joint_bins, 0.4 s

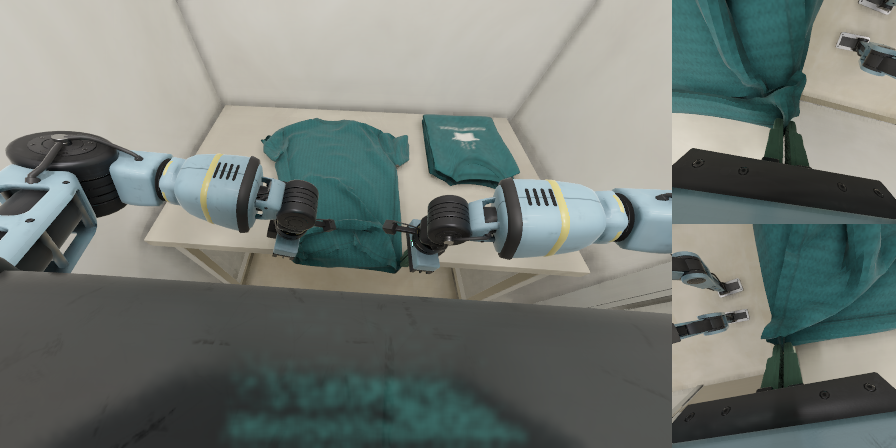R joints 100 42 -113 118 -111 62 -9, 383 -161 825, 3 10 -99, 100 0 3, 2. L joints 98 27 -107 111 70 -93 -2, 389 158 848, 3 33 -94, -100 1 -3, 5. Torso joints 467. Base. Camera 143 5 1371, 53 4 -85, 7 -100 0

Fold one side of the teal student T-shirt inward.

128 128 128 128 128 128 128 0 131 168 126 150 120 153 112 16 128 128 128 128
